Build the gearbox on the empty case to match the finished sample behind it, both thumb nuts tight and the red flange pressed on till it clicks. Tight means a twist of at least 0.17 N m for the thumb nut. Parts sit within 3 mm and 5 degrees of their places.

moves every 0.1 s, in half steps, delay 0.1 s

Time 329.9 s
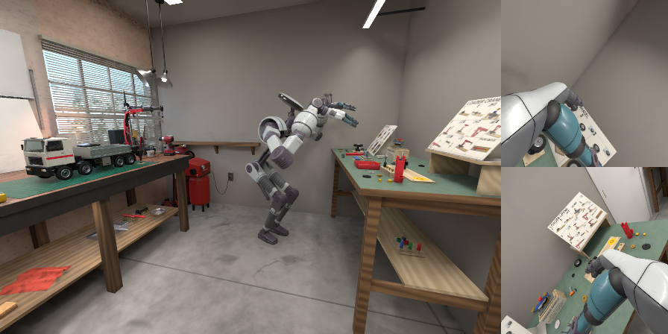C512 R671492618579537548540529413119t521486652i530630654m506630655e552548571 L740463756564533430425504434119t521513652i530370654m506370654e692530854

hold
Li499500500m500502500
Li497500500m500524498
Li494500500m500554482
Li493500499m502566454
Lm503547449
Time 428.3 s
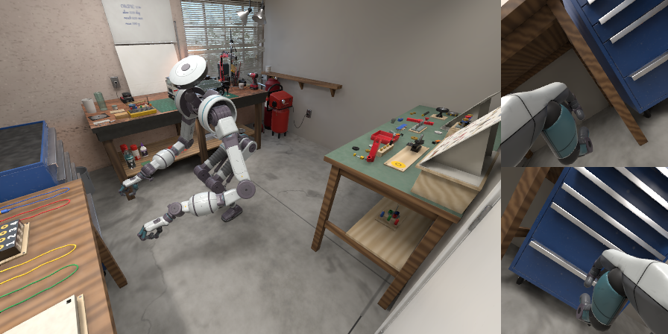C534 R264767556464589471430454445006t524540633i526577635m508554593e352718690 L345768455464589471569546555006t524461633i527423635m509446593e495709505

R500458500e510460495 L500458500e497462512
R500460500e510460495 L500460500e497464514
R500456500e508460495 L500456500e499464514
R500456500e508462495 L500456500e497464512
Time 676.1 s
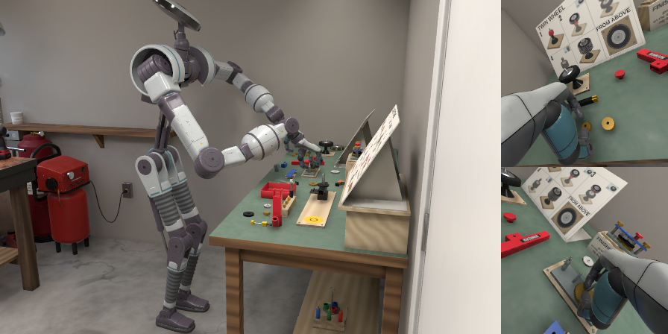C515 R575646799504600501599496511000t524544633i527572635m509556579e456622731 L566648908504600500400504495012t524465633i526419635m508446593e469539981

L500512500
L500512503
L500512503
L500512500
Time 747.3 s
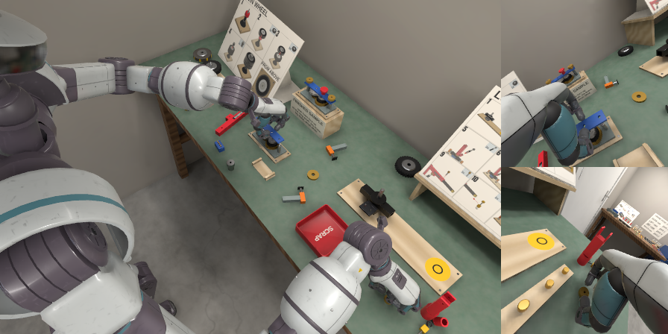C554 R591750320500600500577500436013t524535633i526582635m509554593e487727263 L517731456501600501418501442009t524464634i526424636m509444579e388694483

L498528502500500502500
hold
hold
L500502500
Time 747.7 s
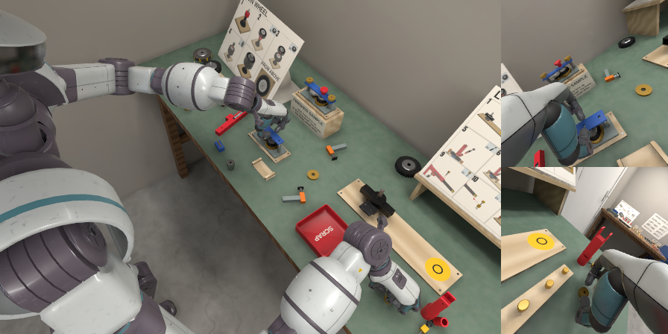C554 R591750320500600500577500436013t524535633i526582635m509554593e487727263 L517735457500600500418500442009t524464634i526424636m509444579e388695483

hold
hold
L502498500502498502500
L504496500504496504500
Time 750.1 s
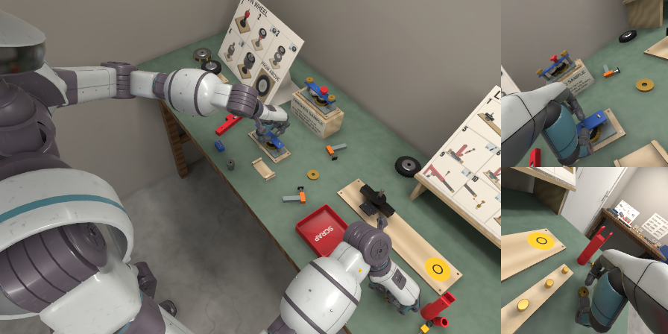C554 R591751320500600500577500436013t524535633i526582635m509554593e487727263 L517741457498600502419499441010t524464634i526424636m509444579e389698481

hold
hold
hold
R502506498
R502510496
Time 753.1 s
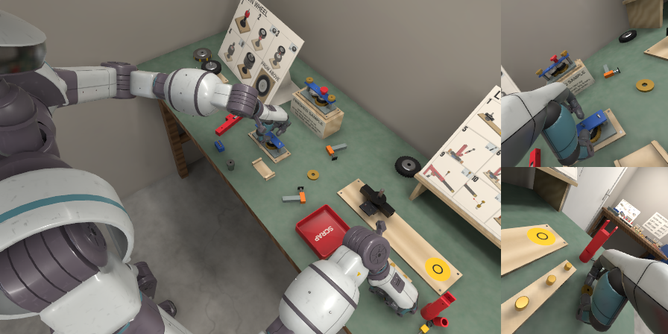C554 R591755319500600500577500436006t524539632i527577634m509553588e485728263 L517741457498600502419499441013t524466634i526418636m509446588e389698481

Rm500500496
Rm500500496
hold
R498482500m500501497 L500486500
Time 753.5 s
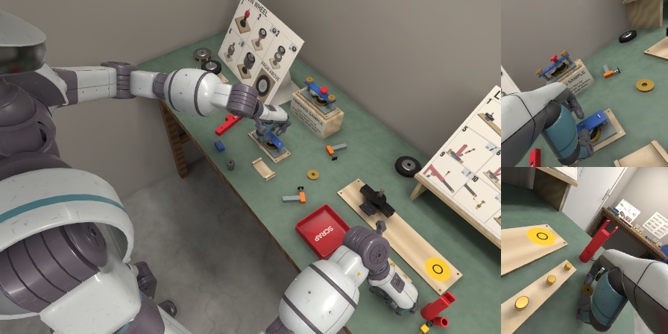C554 R591755319500600500577500436006t524539632i527577635m509553583e485728263 L517741457498600502419499441013t524466634i526419635m509445592e389698481

R498452502500496496500 L500464500
R494422510500486490500 L500440500
R486410520500476484500m500502498 L498430500i500499500
R476412534500470482500e500486462 L480440510502498494500
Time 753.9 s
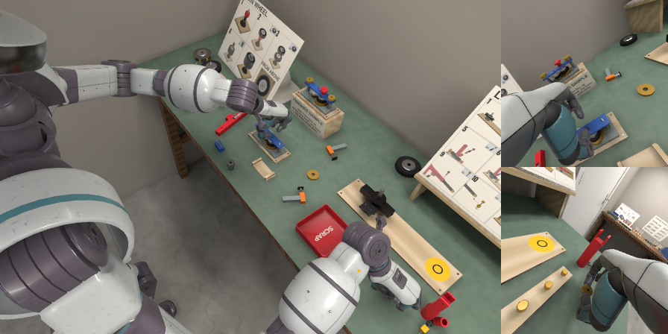C554 R591747320503600500580498440006t524539632i527577635m509554580e486727262 L518734457498600502419500441013t524466634i526418635m509445593e390696482

R468420550502468480500e498488466 L450460528508496484500
R460438566502466480500e494494476 L418482546514494476500e382480530
R452454582502466478500e488502488 L398494554516494472500
R450468588502466478500e484506494 L392500558518494470500
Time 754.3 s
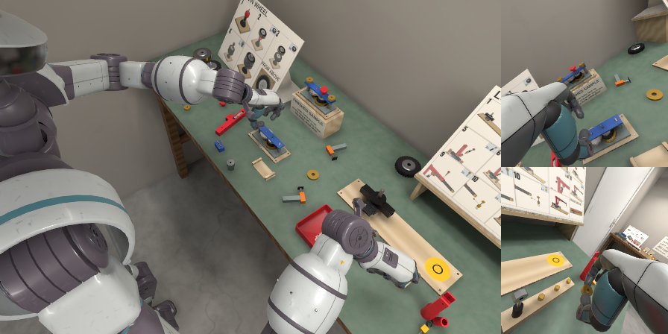C554 R586730330517598503590486458007t524539632i527577635m509556578e486724255 L509725462508599507421511439014t524466634i526418635m509445593e378692486

R448482590502468480500e482508494 L392504558520492472500
R448494590504468480500e480510496 L394506556522492474500
R450500590504468478500e478510496 L394506554524492476500
R448502590504466478500e480510496 L394506556520492484500
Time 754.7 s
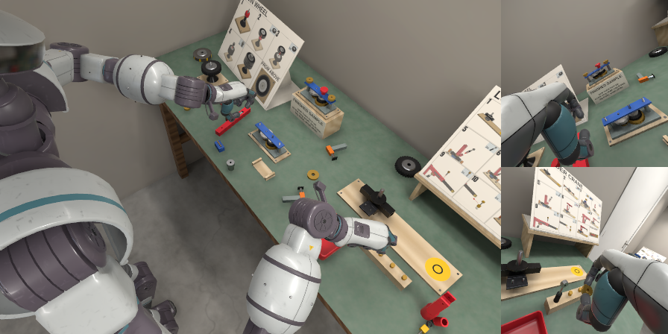C554 R576725348531595510594472480007t524539632i527577635m509556578e482726254 L488725474526594522429534438014t524466634i526418635m509445593e347684489

R448500592504466480500e482510500 L396502558512492494500
R446504594502466486500e492508508 L400504560502492506500
R448504598500466492500e506504518 L402502562494492514500
R450504600498464496500e516502526 L404506564486492520500
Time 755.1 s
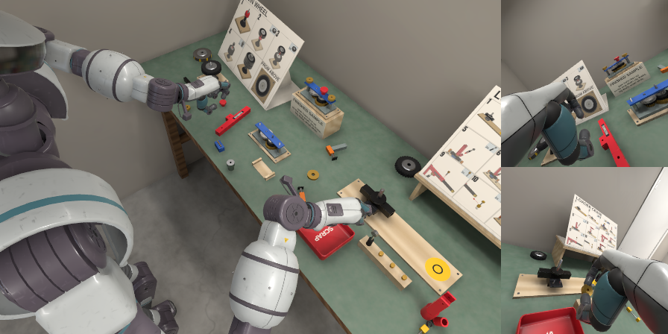C554 R565725367540590519591459501007t524539632i527577635m509556578e480728255 L467725486530590532435544438014t524466634i526418635m509445593e325668489

R450504600496464496500e520502532 L406512566480492524500
R450502598492466500500e530498540 L408526564476492524500
R452502598488466508500e542492552 L410540560472492524500
R456498598486466514500e550488564 L424560552472494520500
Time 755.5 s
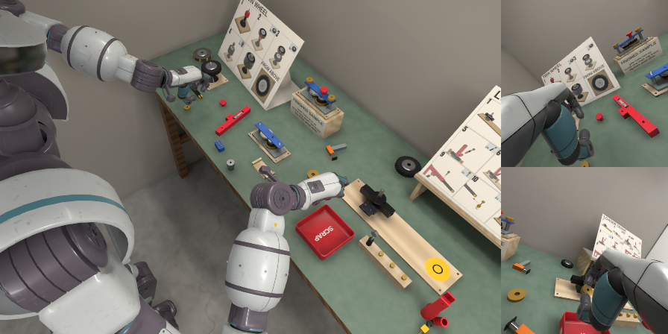C554 R555725388537589525587457524007t524539632i527577635m509556578e484728262 L448728499515596522433526431014t524466634i526418635m509445593e314646490

R458498596484466516500e552488572 L444578542472494518500
R458500594482468514500e550486578 L466582526476494514500
R456500596482468514500e548484584 L484570514484496508500
R456498596482468514500e546480588 L496544506492498504500
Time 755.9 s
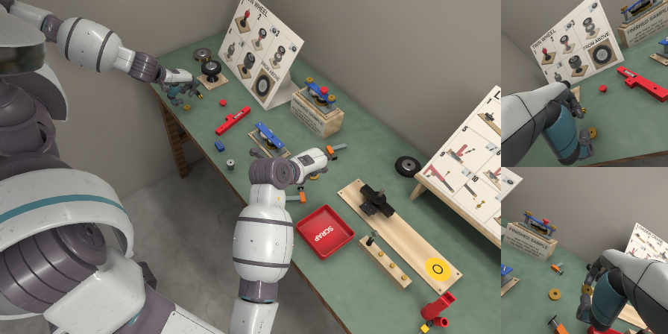C554 R544726408524595521582468548007t524539632i527577635m509556578e493726276 L435743506502600503434504425014t524466634i526418635m509445593e311640490

R456498594482466516500 L498522500
R456496594482466514500
R456498594482468514500
R456500596482468514500t504515494
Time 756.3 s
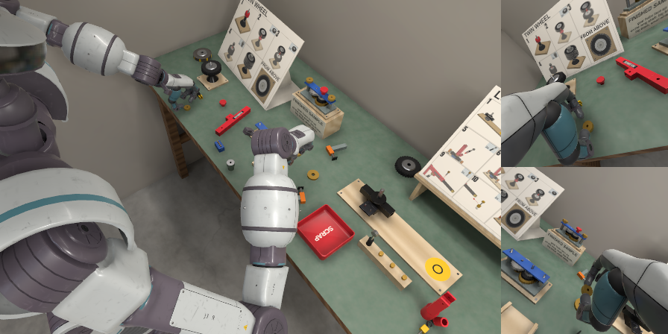C554 R535725427512598513570483569007t524539632i527577635m509556578e502722295 L434748507500600500435500424014t524466634i526418635m509445593e312644490

R458498594482468514500
R464510578486472512500
R476530550490482508500e504486546
R488548522496492504500e496502512
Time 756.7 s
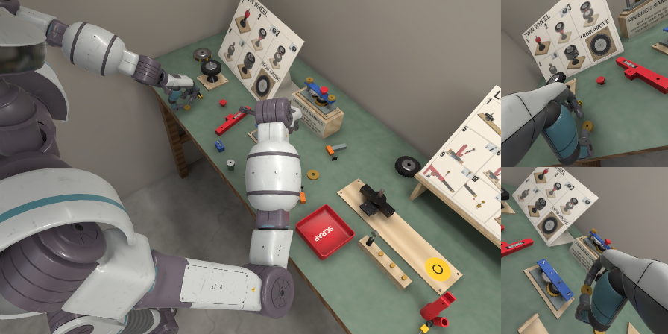C554 R525726445502600501554498584007t526539632i527577635m509556578e506716315 L434749507500600500435500424014t524466634i526418635m509445593e312644490

R496550506500498502500
R500540498
R502520498
hold
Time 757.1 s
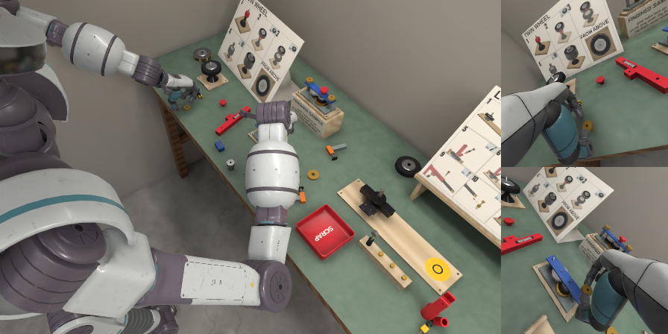C554 R524735448500600499551501586007t526539632i527577635m509556578e505718317 L434749507500600500435500424014t524466634i526418635m509445593e312644490

hold
hold
R498498500
R496500498
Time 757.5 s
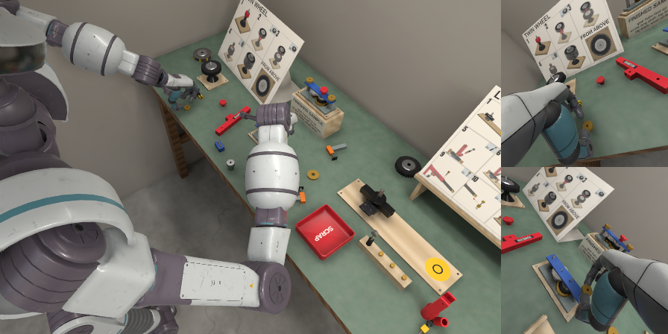C554 R524736448500600499551501586007t526539632i527577635m509556578e504718316 L434749507500600500435500424014t524466634i526418635m509445593e312644490

R494502498
R498506498
R500506500
R500508500
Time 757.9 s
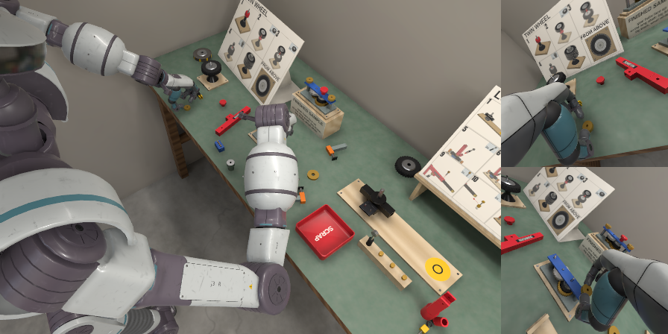C554 R523737447500600500551500586007t526539632i527577635m509556578e504718316 L434749507500600500435500424014t524466634i526418635m509445593e312644490

R500508500
R500508500
R500506500
R500506500
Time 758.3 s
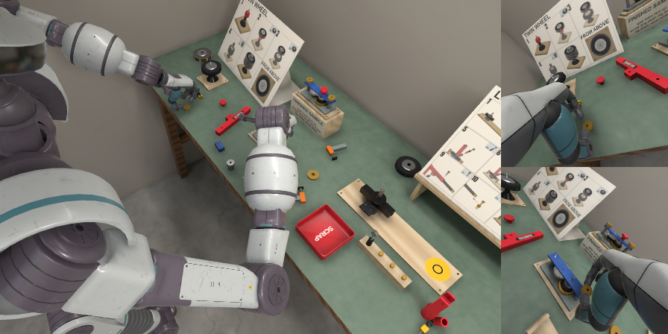C554 R523738447500600499551501586007t526539632i527577635m509556578e503719315 L434749507500600500435500424014t524466634i526418635m509445593e312644490

R500508500
R500512500
R500510500
hold
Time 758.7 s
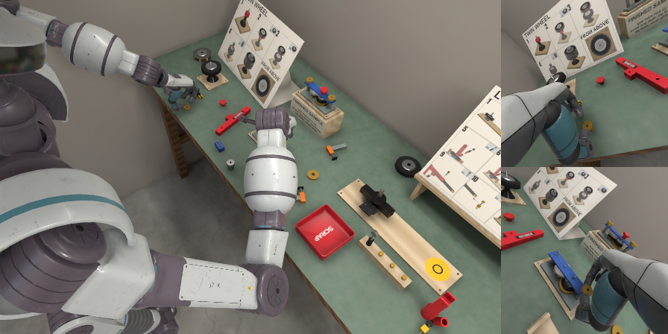C554 R523740447500600500551500586007t526539633i527577634m509556578e503719315 L434748507500600500435500424014t524466634i526418635m509445593e312644490

hold
hold
R500500500500500500500
hold
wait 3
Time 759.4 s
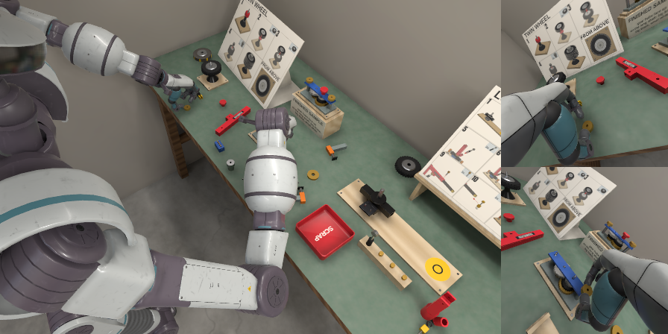C554 R523739447500600500551500586007t526539633i527577635m509556578e503719315 L434749507500600500435500424014t524466634i526418635m509445593e312644490

Rt501509497i501491497
Rt500501500i500499500
Rt500499500i500501500
hold
Rt500499499
Ri500501500
Rt501496501i500503500
Rt501496501
Rt500497500i499503499m500500501
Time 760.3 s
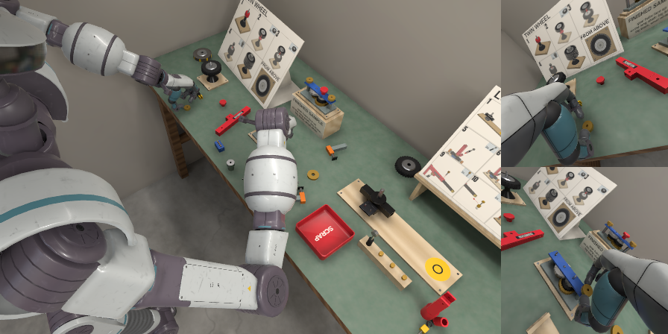C554 R523740447500600500551500586014t526535633i527581635m509556578e503719315 L434749507500600500435500424014t524466634i526418635m509445593e312644490

Rt499500500i499501500m500499506
Rt498501500i499501500m500499507
Rm500500507
R500500500500504500500t499500500m500500507
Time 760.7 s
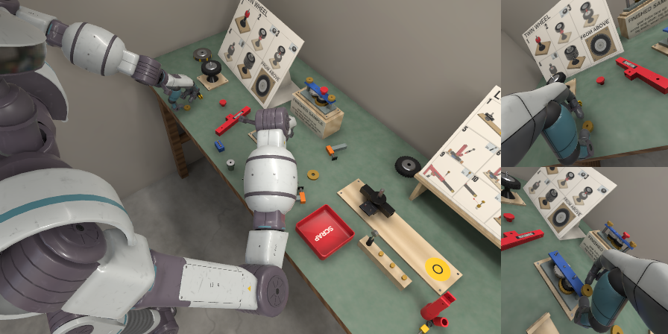C554 R523740447500600500551500586015t525533633i526583635m509555584e503719315 L434748507500600500435500424014t524466634i526418635m509445593e312644490

R498500500500512500500i500500501m500499506
R496498500500520500500m500499505
R496496500500524500500
R492494506500520500500
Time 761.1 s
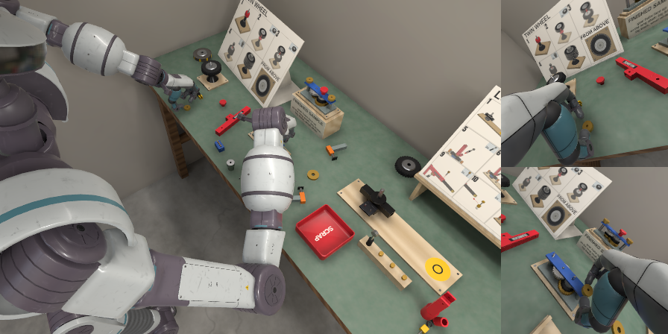C554 R523739447500600500559500581015t524534633i526583635m509554592e501721316 L434749507500600500435500424014t524466634i526418635m509445593e312644490

R480496516
R468500516
R464502496500500498500
R476500482
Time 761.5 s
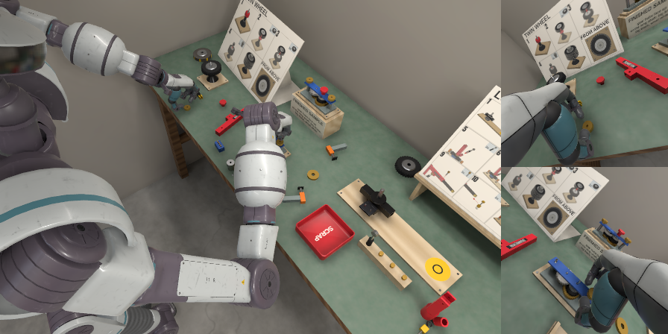C554 R518739450499600500564500577015t524534633i526583635m509554592e498722320 L434749507500600500435500424014t524466634i526418635m509445593e312644490

R506500480
R530498486
R536502484
R534502474i499500499
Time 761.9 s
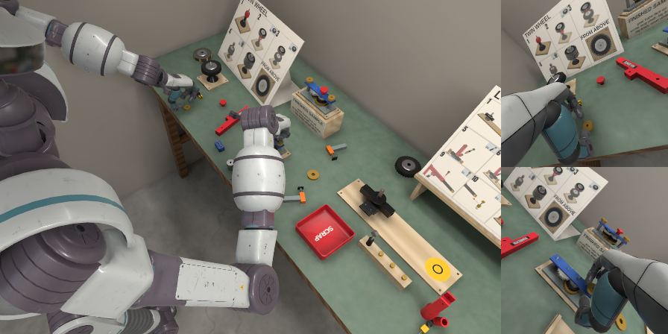C554 R519738447500600501564499577015t524534633i527584636m509554592e498723317 L434748507500600500435500424014t524466634i526418635m509445593e312644490

R524502460
R524502474i499495498
R540500516i500494498e516484516
R536498546e516478542
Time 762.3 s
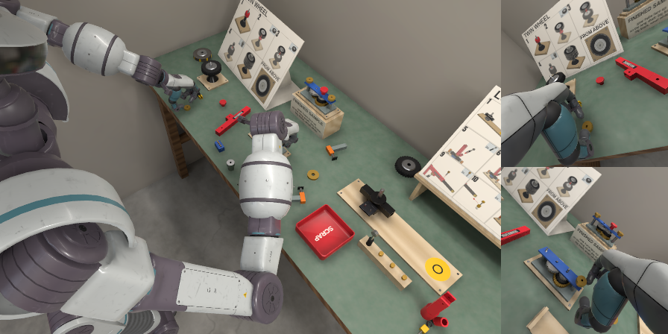C554 R525739442500600500564500577015t524533633i526584635m509554592e500722312 L434748507500600500435500424014t524466634i526418635m509445593e312644490

R504498542i500500501
R474504522i500501501
R464500516
R466498526
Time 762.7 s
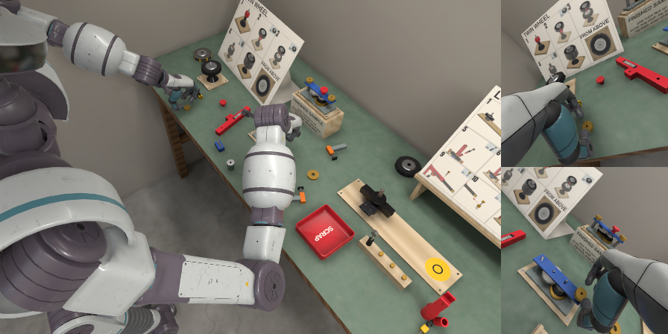C554 R526739448500600500564500577016t520532634i526583635m509554592e501720318 L434749507500600500435500424014t524466634i526418635m509445593e312644490

R474500540t505502499
R474502528t504503498
R460502486t502503498
R464502452t500501500
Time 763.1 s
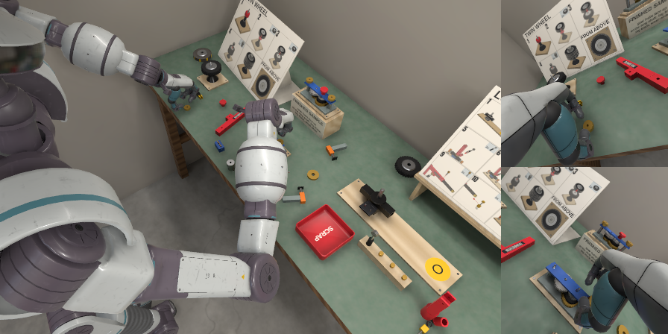C554 R520739453500600500564500577015t525534633i526583635m509554592e498721323 L434749507500600500435500424014t524466634i526418635m509445593e312644490

R496498456
R524496476t499499501
R534500486t499499500
R536502476
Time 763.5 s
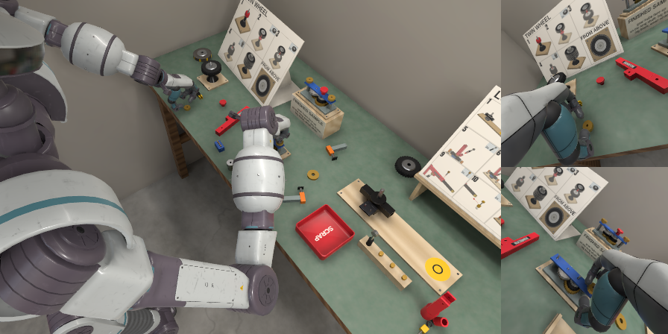C554 R518738446500600501564499577016t525533634i526585636m509554592e497723317 L434748507500600500435500424014t524466634i526418635m509445593e312644490

R528504462i499496499e514496464
R526502472
R540500514i500493498
R536498546i500497499
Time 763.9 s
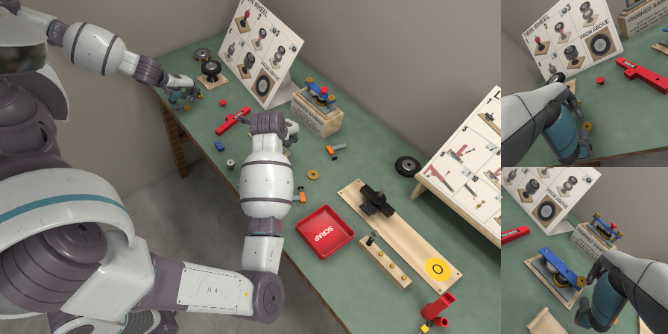C554 R525739442500600500564500577016t524533633i525583636m509554592e500722312 L434748507500600500435500424014t524466634i526418635m509445593e312644490

R504500542i500500499
R476504522i500501500
R464500516
R466498526t504501500i500501501
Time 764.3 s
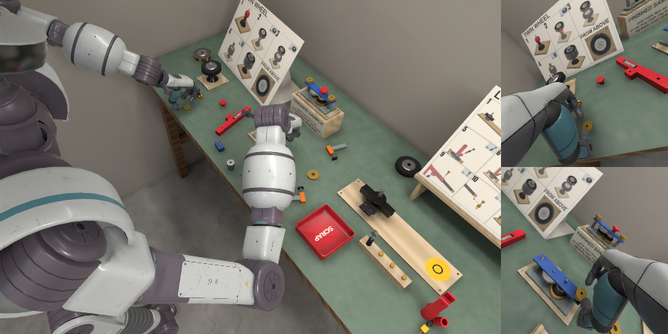C554 R525739448500600500564500577016t520532634i526582635m509554592e500721318 L434749507500600500435500424014t524466634i526418635m509445593e312644490

R474498540t505502499
R476500528t504503498
R460502486e492510484
R462504452t500501500
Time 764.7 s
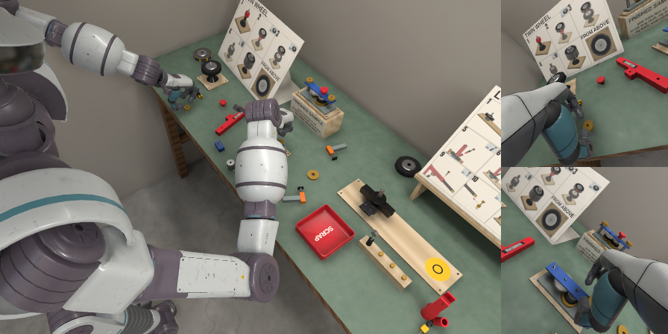C554 R520739453500600500564500577015t525533633i526583635m509554592e498721323 L434749507500600500435500424014t524466634i526418635m509445593e312644490

R496498456t499500501
R524496476
R536500486
R536502476
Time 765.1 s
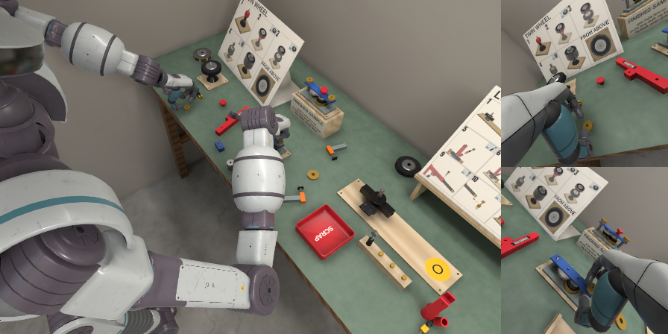C554 R519739446500600501564499577016t525534634i526586636m509554592e498723317 L434748507500600500435500424014t524466634i526418635m509445593e312644490

R528502462i499496499
R526502472i499495498
R538500514i500494498
R536498546t499500500
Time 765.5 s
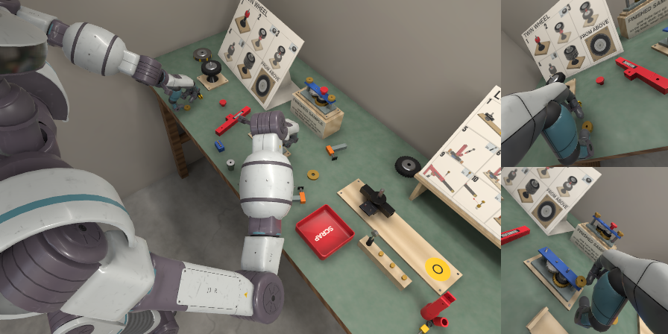C554 R525739442500600500564500577015t525533634i526583635m509554592e500722312 L434748506500600500435500424014t524466634i526418635m509445593e312644490

R504498542i500501500
R476504524
R464500518
R466498526t505501499
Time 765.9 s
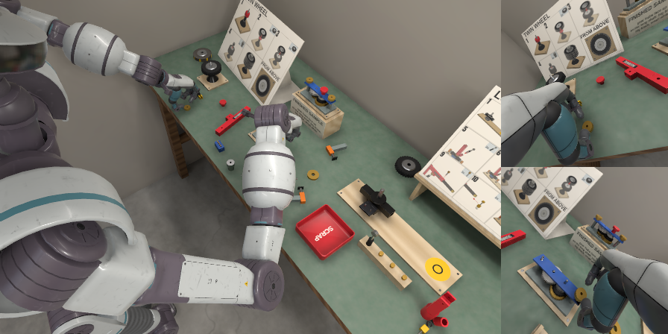C554 R526739448500600500564500577016t519532634i526583635m509554592e501720318 L434749507500600500435500424014t524466634i526418635m509445593e312644490

R474498540t507502498
R474500528e496498522
R460502486t503503498e494510482
R456504452t500501500
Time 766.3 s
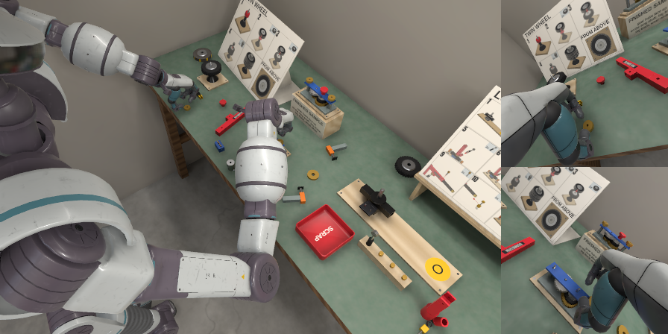C554 R519739452500600500564500577015t526533633i526583635m509554592e498722322 L434749508500600499435500424014t524466634i526418635m509445593e312644490

R472498460t498500500
hold
hold
hold
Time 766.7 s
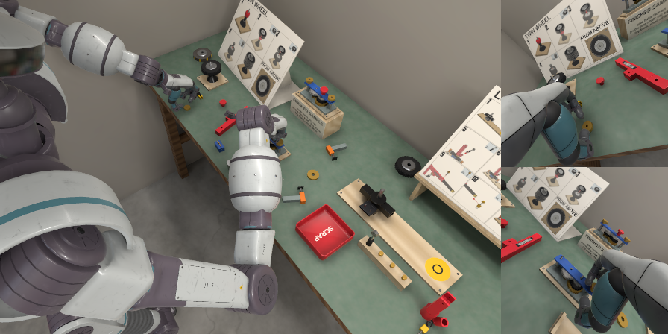C554 R515738447500600501564499577015t525534633i526583635m509554592e497723317 L434748506500600500435500424014t524466634i526418635m509445593e312644490

hold
R518500496
R532498490
R538500484
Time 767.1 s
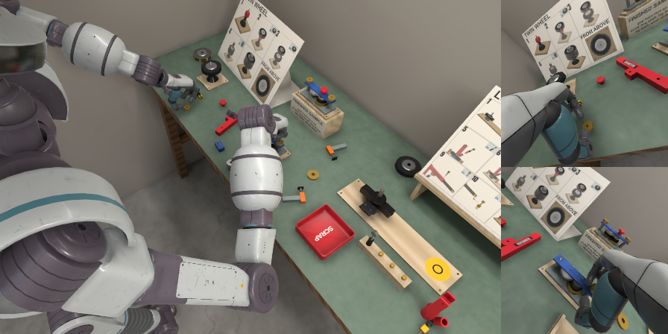C554 R517739447500600500564500577015t524534633i526583635m509554592e497723318 L434749507500600500435500424014t524466634i526418635m509445593e312644490

R536500478t500500501
R532502462i499497500
R522502462
R532502498i500494499
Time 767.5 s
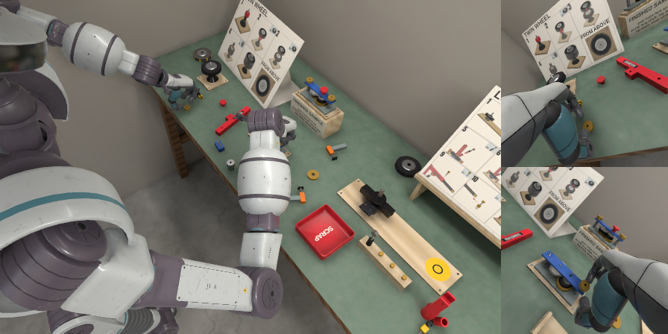C554 R523739443500600500564500577017t524533633i525587636m509554592e500722314 L434749507500600500435500424014t524466634i526418635m509445593e312644490

R540498542i500495499
R518498548i500499500
R484502528i500501500
R466502516
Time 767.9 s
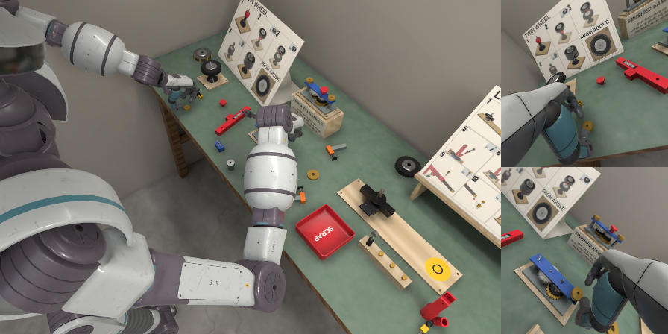C554 R528739448500600500564500577015t522532634i526582635m509554592e501720318 L434749507500600500435500424014t524466634i526418635m509445593e312644490

R464500522
R470502536t507501499e492498530
R474504540t507502498
R466504506
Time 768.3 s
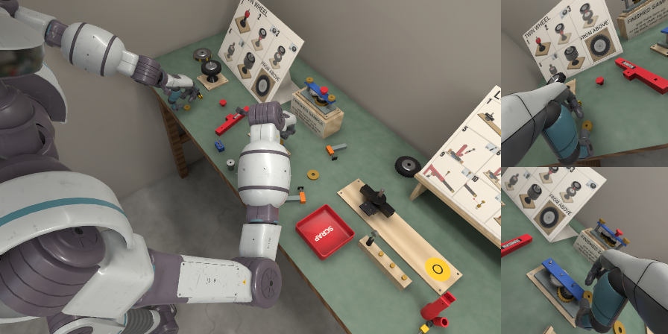C554 R522738451500600501564500577017t524531635i526583635m509554592e499721321 L434748506500600500435500424014t524466634i526418635m509445593e312644490

R456506462t501502499
R482500450t499500500
R514494468t498500501
R534498482
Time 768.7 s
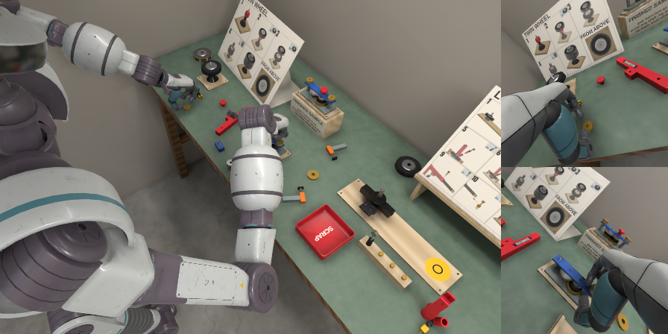C554 R517739447500600501564499577015t526534633i526583636m509554592e497723318 L434748507500600500435500424014t524466634i526418635m509445593e312644490

R538502480
R538502464
R532502458
R538502492i500494498
